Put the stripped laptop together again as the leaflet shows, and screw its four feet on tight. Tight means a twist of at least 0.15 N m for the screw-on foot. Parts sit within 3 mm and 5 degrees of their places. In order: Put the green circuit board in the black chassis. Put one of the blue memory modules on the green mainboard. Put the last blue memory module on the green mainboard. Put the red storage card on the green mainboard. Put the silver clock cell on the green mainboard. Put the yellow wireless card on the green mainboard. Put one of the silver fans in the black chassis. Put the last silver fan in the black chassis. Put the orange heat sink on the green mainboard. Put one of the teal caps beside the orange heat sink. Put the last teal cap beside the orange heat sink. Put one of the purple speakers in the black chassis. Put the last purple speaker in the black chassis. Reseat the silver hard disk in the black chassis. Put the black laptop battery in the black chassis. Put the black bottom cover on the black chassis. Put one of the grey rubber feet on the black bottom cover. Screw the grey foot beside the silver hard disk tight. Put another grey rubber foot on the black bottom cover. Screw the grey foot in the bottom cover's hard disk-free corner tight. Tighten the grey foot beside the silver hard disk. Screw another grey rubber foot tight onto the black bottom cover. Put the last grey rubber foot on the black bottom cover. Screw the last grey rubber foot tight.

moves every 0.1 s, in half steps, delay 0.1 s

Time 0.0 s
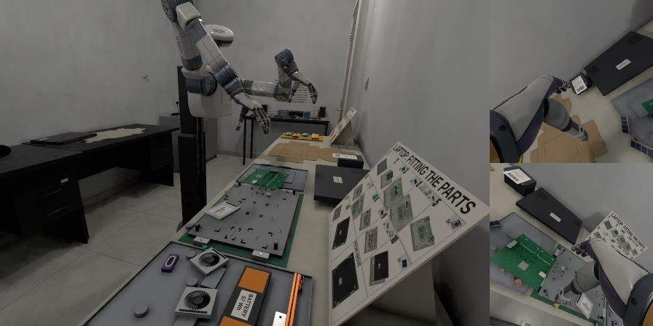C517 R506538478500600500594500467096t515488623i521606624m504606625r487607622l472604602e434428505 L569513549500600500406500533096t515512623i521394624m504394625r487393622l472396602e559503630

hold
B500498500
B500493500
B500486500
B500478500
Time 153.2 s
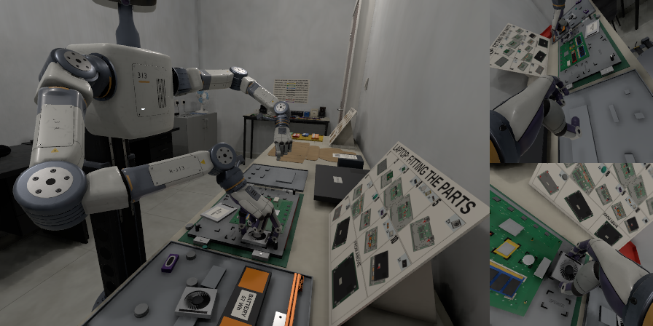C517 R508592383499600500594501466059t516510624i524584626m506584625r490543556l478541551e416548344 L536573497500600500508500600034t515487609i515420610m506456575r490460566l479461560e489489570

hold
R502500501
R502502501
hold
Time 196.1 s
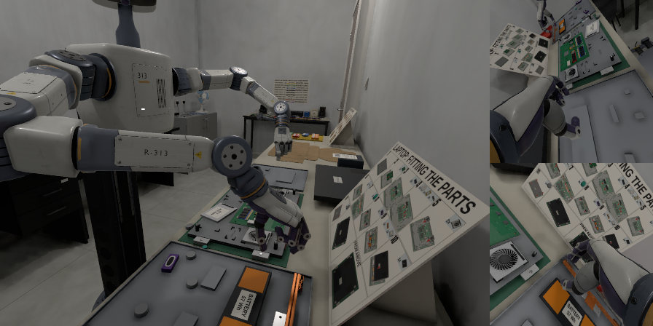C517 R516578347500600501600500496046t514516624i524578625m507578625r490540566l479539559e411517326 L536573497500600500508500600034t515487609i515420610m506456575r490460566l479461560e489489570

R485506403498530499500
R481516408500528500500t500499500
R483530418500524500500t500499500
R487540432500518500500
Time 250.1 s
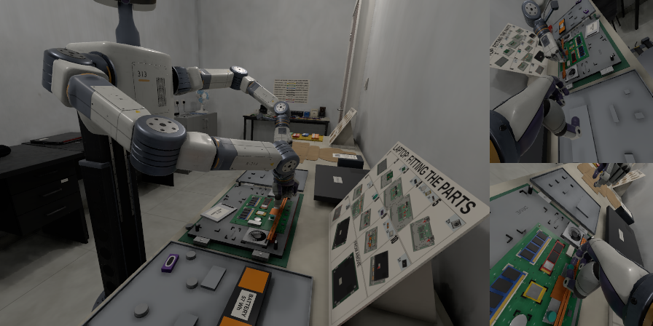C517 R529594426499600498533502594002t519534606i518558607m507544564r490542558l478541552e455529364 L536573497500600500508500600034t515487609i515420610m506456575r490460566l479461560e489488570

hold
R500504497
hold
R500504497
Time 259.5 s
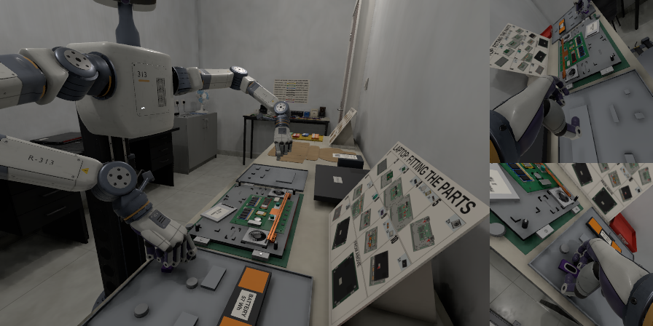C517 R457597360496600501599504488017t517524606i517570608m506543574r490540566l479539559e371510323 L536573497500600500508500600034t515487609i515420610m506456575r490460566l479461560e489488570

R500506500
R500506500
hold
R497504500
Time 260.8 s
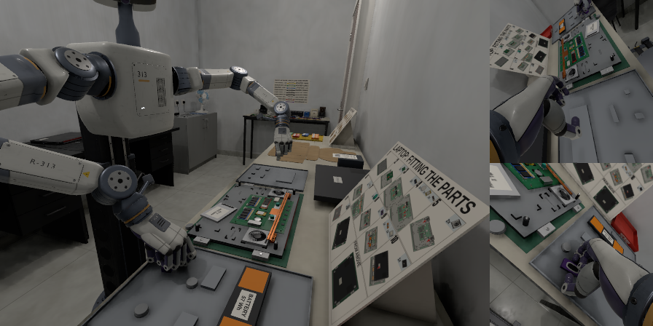C517 R457599360496600501599504488013t517527606i517566608m506543574r490540566l479539559e372510324 L536573497500600500508500600034t515487609i515420610m506456575r490460566l479461560e489488570

Ri501495500
Rt500502500i501495500
Rt500499500i500499500
Rt500500499i500499498m500500499
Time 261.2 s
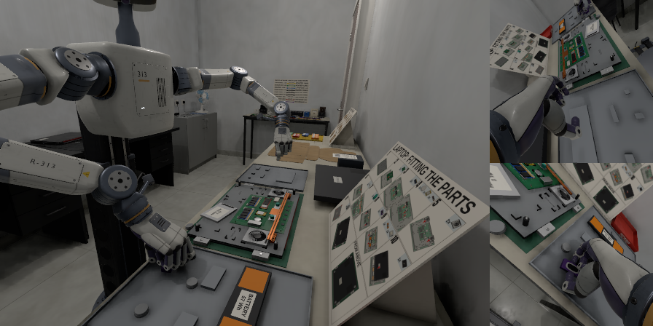C517 R457599360496600501599504488010t517528606i518563608m506543574r490540566l479539559e372510324 L536573497500600500508500600034t515487609i515420610m506456575r490460566l479461560e489488570

Rt500503498i500496497m500500497r500500497l500500497
Ri500496498l501500497
Rt501504499i501496499m500500497r500500497
Rt500503499m500500497r500500497l501501498
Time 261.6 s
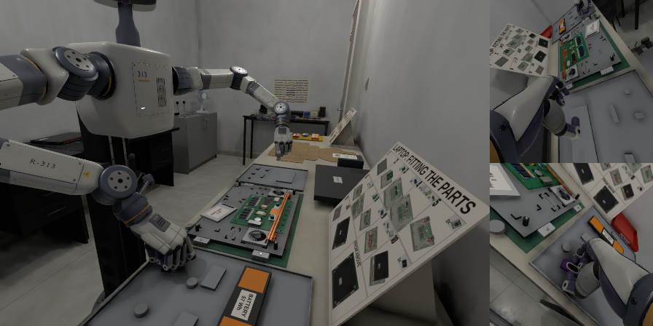C517 R457599360496600501599504488008t518530606i518563608m506543571r490540563l479539556e372510324 L536573497500600500508500600034t515487609i515420610m506456575r490460566l479461560e489488570

Ri501495498m500500497l500500498
Rm500500497r500500497l500500498
Rm500500497r500501497l500500498
hold
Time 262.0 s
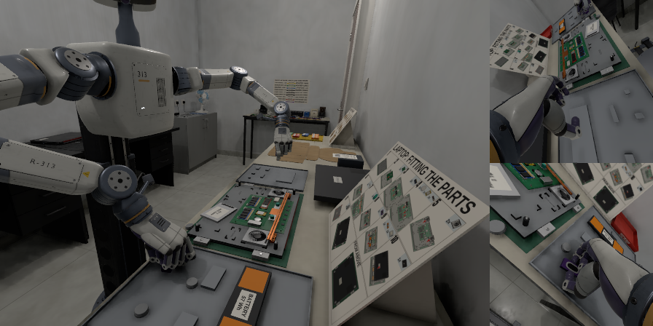C517 R457599360496600501599504488008t518530606i518563608m506543567r490540559l479540554e372510324 L536573497500600500508500600034t515487609i515420610m506456575r490460566l479461560e489488570

Rm500500497r500501498l500501498
hold
hold
R500498500m500501498r500501499l500501499
R500492500
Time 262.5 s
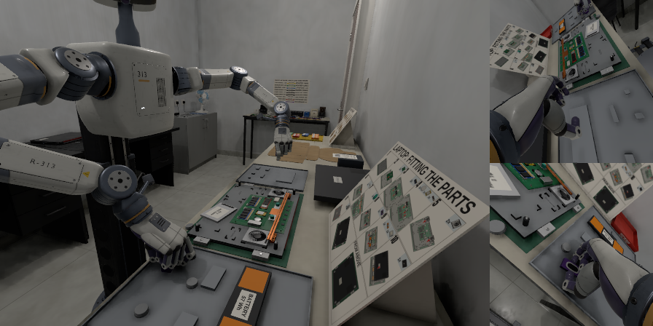C517 R457599360496600501599504488008t518530606i518563608m506543564r490541557l478541552e372510324 L536573497500600500508500600034t515487609i515420610m506456575r490460566l479461560e489488570

R500486500
R499478502m500501500r500501499
R504466508
R510454516
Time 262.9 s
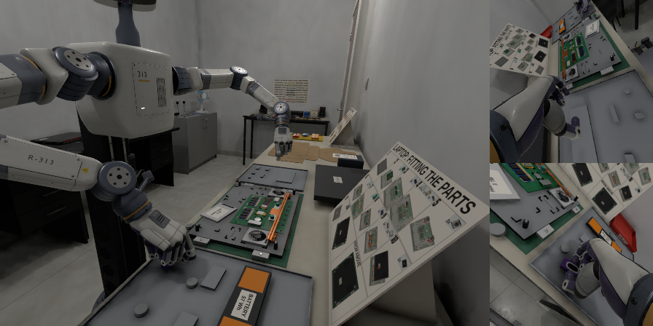C517 R457595360496600501599504488009t518530606i518563608m506545563r490542556l478542551e371508323 L536573497500600500508500600034t515487609i515420610m506456575r490460566l479461560e489488570

R524450533500502500500e522500495
R536456554500504500500
R546474573500504500500
R550492584500506500500
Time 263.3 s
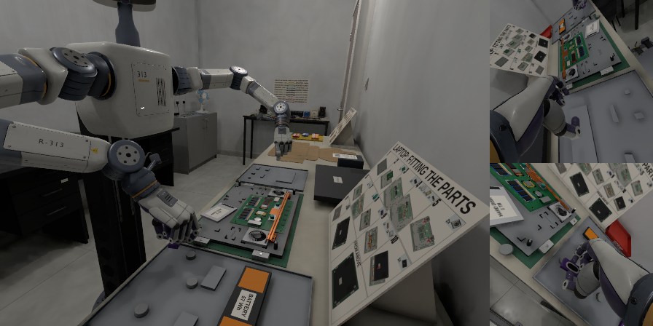C517 R463586369496600501599504486009t518530606i518563608m506545563r490542556l478542551e379513323 L536573497500600500508500600034t515487609i515420610m506456575r490460566l479461560e489488570

R553500586500506500500
R553502586500506500500
R552502584500506500500e603562533
R552502584500506500500
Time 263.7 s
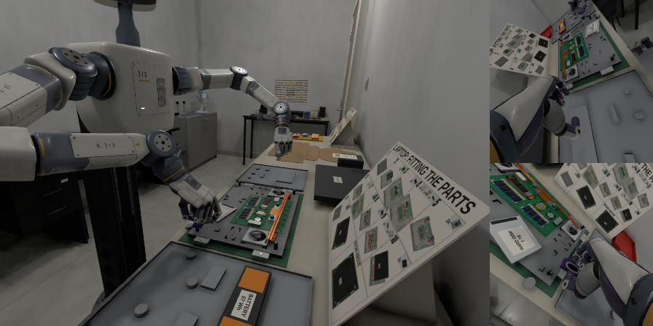C517 R473585387496600502598504482009t518530606i518563608m506545563r490542556l478542551e400528328 L536573497500600500508500600034t515487609i515420610m506456575r490460566l479461560e489488570

R554500585
R555498586500504500500
R555498586498506499500e601542567
R554500591498506499500
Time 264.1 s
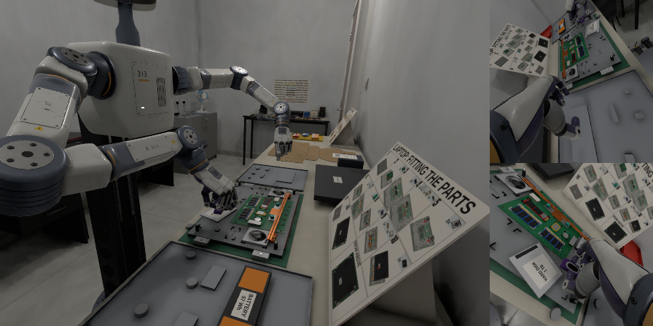C517 R485585405496600502598504478009t518530606i518563608m506545563r490542556l478542551e422538340 L536573497500600500508500600034t515487609i515420610m506456575r490460566l479461560e489488570

R553498592500506500500
R553496595500506500500e586524584
R554498591500506500500
R555500586500506500500
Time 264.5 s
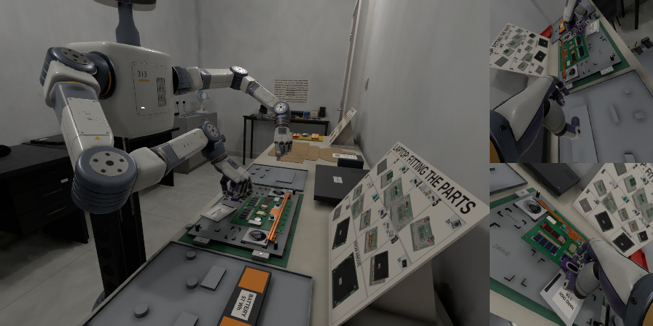C517 R496585425496600501596504474009t518530606i518563608m506545563r490542556l478542551e440544358 L536573497500600500508500600034t515487609i515420610m506456575r490460566l479461560e489488570

R557500585500506500500
R558500583500506497500e557500588
R555500583500506497500
R554504582
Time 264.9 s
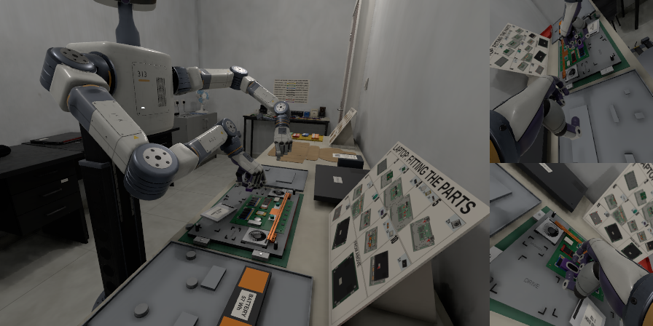C517 R508585443497600501595504469009t518530606i518563608m506545563r490542556l478542551e452545377 L536573497500600500508500600034t515487609i515420610m506456575r490460566l479461560e489488570

R544520572500504500500
R535536558e525492560
R518540534e519484530
R508534512
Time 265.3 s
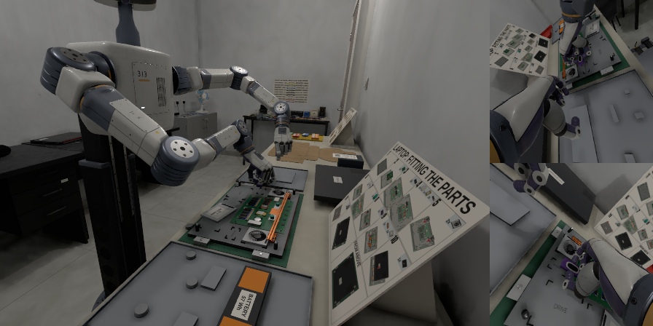C517 R517590458496600501594504467009t518530606i518563608m506545563r490542556l478542551e457543390 L536573497500600500508500600034t515487609i515420610m506456575r490460566l479461560e489488570

R500520500
hold
hold
hold
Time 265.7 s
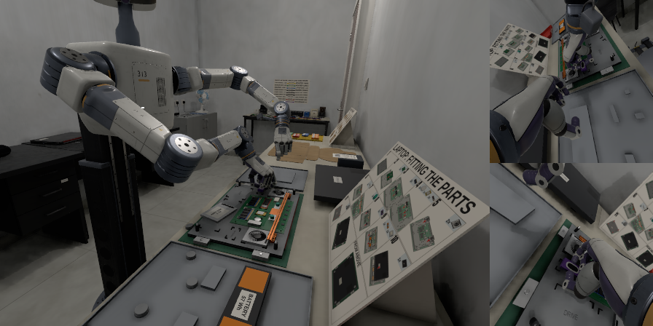C517 R517594458497600501594504467009t518530606i518563608m506545563r490542556l478542551e457543391 L536573497500600500508500600034t515487609i515420610m506456575r490460566l479461560e489488570

hold
R499502502
R497504503498500499500
R499506504497500497500
R500506503
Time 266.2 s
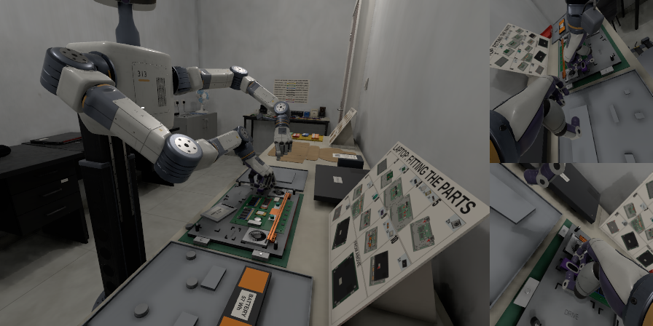C517 R517594458497600501594503467009t518530606i518563608m506545563r490542556l478542551e457544391 L536573497500600500508500600034t515487609i515420610m506456575r490460566l479461560e489488570

hold
R500504500
R499506502
R499506502
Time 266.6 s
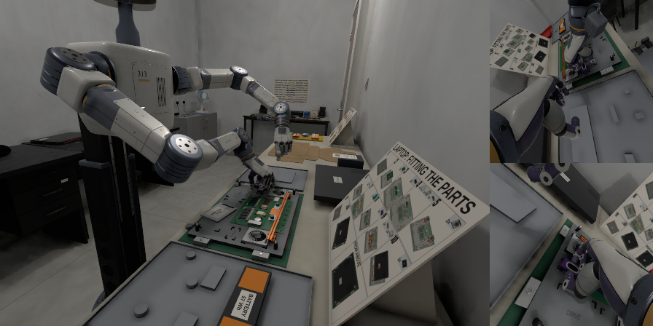C517 R517595459498600500594502467009t518530606i518563608m506545563r490542556l478542551e457544392 L536573497500600500508500600034t515487609i515420610m506456575r490460566l479461560e489488570

R500506500
R499506502
R500500500
Rt499501499i501494497
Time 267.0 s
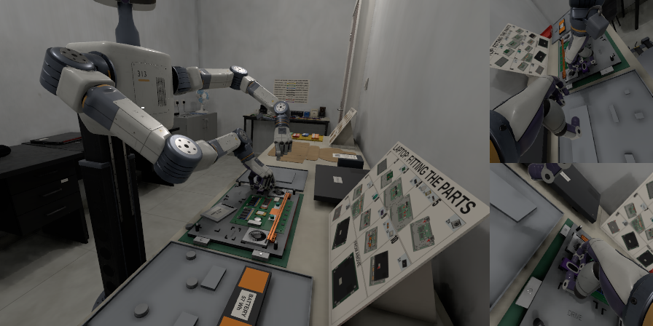C517 R517596459498600500594502467009t518530606i518563608m506545563r490542556l478542551e457544392 L536573497500600500508500600034t515487609i515420610m506456575r490460566l479461560e489488570

R500500500
hold
hold
hold
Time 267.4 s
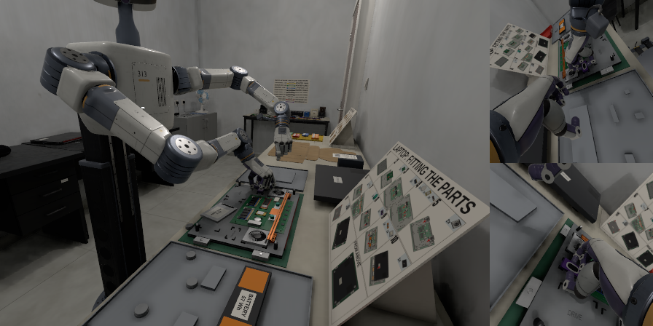C517 R517596459498600500594502467009t517530606i518563608m506545563r490542556l478542551e457544392 L536573497500600500508500600034t515487609i515420610m506456575r490460566l479461560e489488570

R498500499497502500500
R498500499496504502500
hold
R500500497
hold
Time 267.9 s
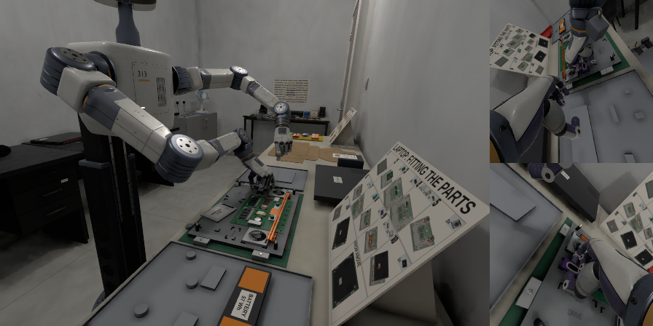C517 R517596459497600498594502466009t517530606i518563608m506545563r490542556l478542551e457544393 L536573497500600500508500600034t515487609i515420610m506456575r490460566l479461560e489488570

hold
hold
hold
R500502500
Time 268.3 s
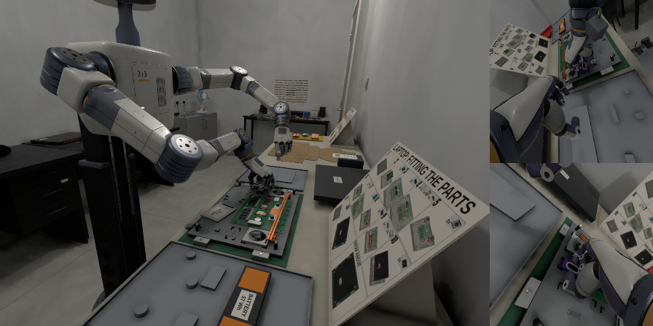C517 R517596458497600498594502466009t517530606i518563608m506545563r490542556l478542551e457544393 L536573497500600500508500600034t515487609i515420610m506456575r490460566l479461560e489488570

R500504500
hold
R500500500
hold
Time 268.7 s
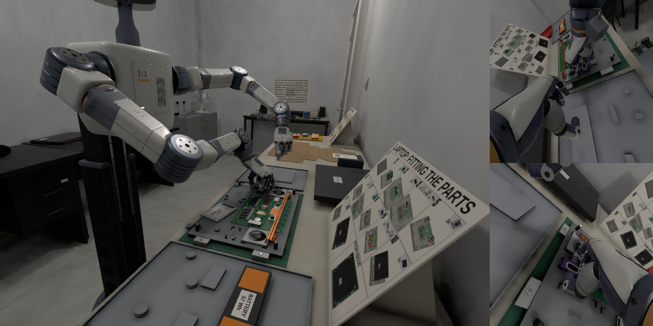C517 R517596458497600498594502466009t517530606i518563608m506545563r490542556l478542551e457544393 L536573497500600500508500600034t515487609i515420610m506456575r490460566l479461560e489488570

hold
hold
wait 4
R502502501
hold
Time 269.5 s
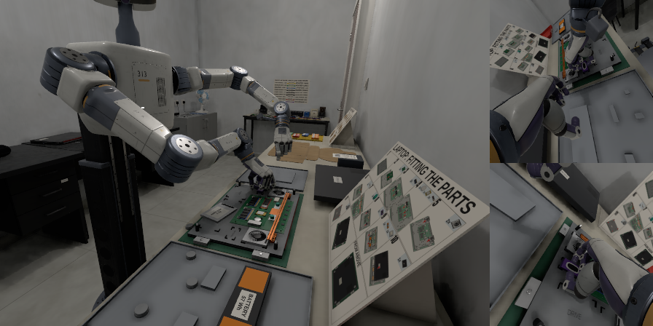C517 R517596458497600498594502466009t517530606i518563608m506545563r490542556l478542551e457544393 L536573497500600500508500600034t515487609i515420610m506456575r490460566l479461560e489488570

R500502500501502498500
hold
R501504498
hold
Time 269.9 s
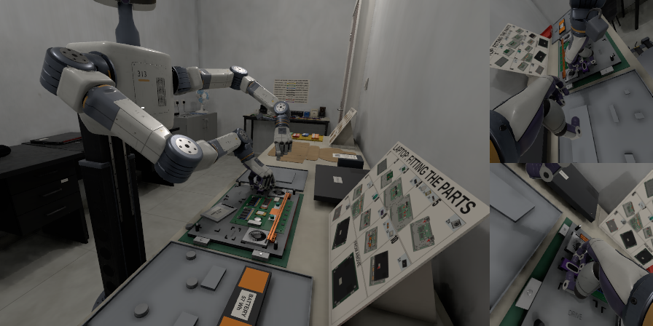C517 R517596458498600499594501465009t517530606i518563608m506545563r490542556l478542551e457545393 L536573497500600500508500600034t515487609i515420610m506456575r490460566l479461560e489488570

R501502498
hold
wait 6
R500500500502500501500
hold
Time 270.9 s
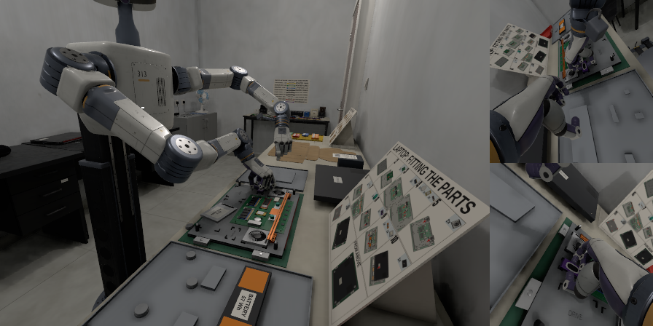C517 R517596458498600499594501465009t517530606i518563608m506545563r490542556l478542551e457545393 L536573497500600500508500600034t515487609i515420610m506456575r490460566l479461560e489488570

R502500501503500500500
hold
hold
hold
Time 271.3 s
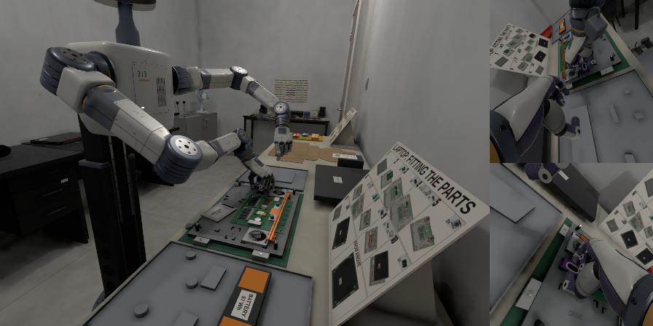C517 R517596459498600500594502465009t517530606i518563608m506545563r490542556l478542551e456545392 L536573497500600500508500600034t515487609i515420610m506456575r490460566l479461560e489488570

hold
R499502502
R499504502
hold
R500500500
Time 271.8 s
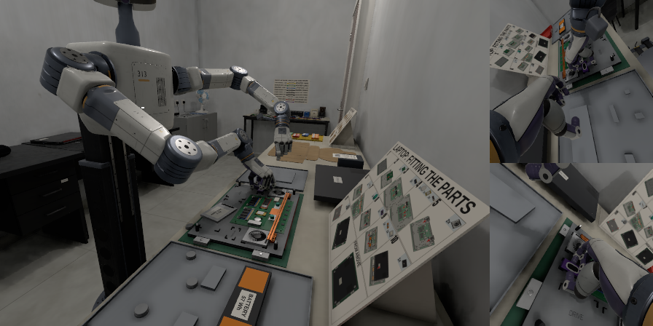C517 R517596459498600500594502465009t517530606i518563608m506545563r490542556l478542551e456545392 L536573497500600500508500600034t515487609i515420610m506456575r490460566l479461560e489488570

hold
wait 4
R500500500502500501500
hold
R501500498502500501500
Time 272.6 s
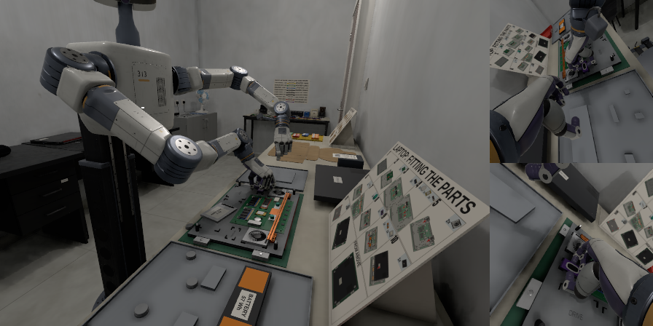C517 R517596459498600501594502465009t517530606i518563608m506545563r490542556l478542551e456545392 L536573497500600500508500600034t515487609i515420610m506456575r490460566l479461560e489488570

R503500497
hold
hold
hold
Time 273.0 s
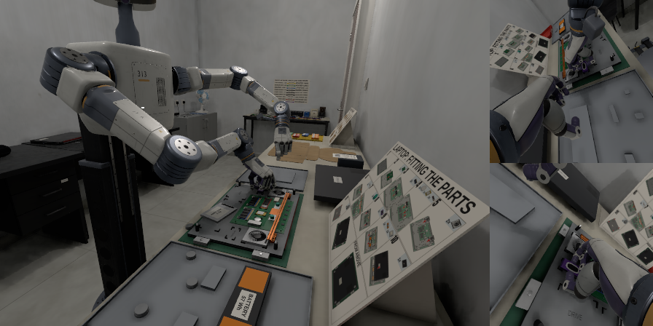C517 R517596458497600501594503465009t517530606i518563608m506545563r490542556l478542551e456545392 L536573497500600500508500600034t515487609i515420610m506456575r490460566l479461560e489488570

R501502498
R500504500
R500506500
R500508500502500501500
hold
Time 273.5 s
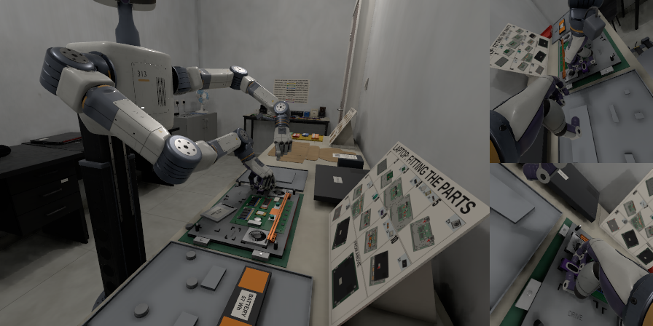C517 R517596459498600501594502465009t517530606i518563607m506545563r490542556l478542551e456545392 L536573497500600500508500600034t515487609i515420610m506456575r490460566l479461560e489488570

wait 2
R501504498
R498504499
hold
R502502501
